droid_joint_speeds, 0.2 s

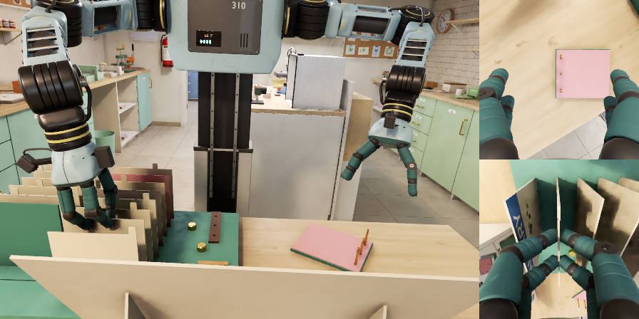R joints 82 27 -105 56 -75 68 26, 580 -183 155, -5 17 -98, -100 0 5, 0, tips 19 -6 130, 19 5 131, -19 5 130, -19 -6 130. L joints 71 91 -98 118 -101 42 -94, 426 348 180, 36 -23 -91, -54 -84 0, 112, tips 18 66 131, 19 -66 131, -19 -66 131, -19 66 131. Torso joints 848. Base. Camera 1062 40 441, -94 2 -33, 0 100 4

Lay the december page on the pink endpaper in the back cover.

[0.22, 0.07, -0.10, 0.16, 0.11, 0.07, 0.07, 1.00, 0.000, 0.000, 0.000, 0.000, 0.000, 0.000, 0.000, 0.000, 0.000, 0.000, 0.000, 0.000, 0.00, 0.01, 0.00, 0.01, 0.00, 0.01, 0.00, 0.00, 0.000, 0.000, 0.000, 0.000, 0.000, 0.000, 0.000, 0.000, 0.000, 0.000, 0.000, 0.000, -0.003, 0.000, 0.000, 0.00]
